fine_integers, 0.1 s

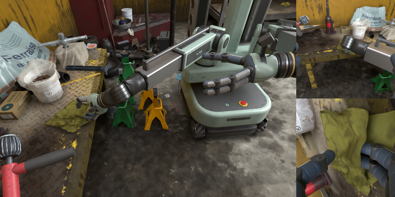R 374 -807 483, -31 -75 -59, 32 50 -80, 30, tips 0 -24 146, 12 23 146, -12 23 146. L 540 -370 759, -27 -95 -18, -96 28 0, 126, tips 0 75 145, 12 -74 147, -12 -74 147. Camera 916 -546 1024, -73 3 -68, 8 100 -4
37365,-80726,48342,-6699,-26047,13537,2994,0,-2381,14554,1151,2333,14631,-1151,2312,14641,54047,-36974,75929,11086,-14747,9275,12610,0,7511,14546,1151,-7407,14654,-1152,-7408,14654

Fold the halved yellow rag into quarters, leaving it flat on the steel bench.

37307,-80903,48410,-6698,-26047,13541,3034,0,-2369,14551,1151,2335,14625,-1152,2374,14602,54048,-36987,75920,11085,-14750,9275,12610,0,7516,14544,1151,-7410,14652,-1152,-7409,14652
